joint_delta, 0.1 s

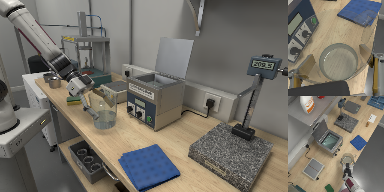R joints -13 9 138 63 -26 -42, 526 9 98, 72 -23 -65, -28 -96 2, 112. Camera 715 -617 437, -3 92 -39, 100 5 4

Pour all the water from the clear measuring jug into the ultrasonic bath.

R468484447693453308476
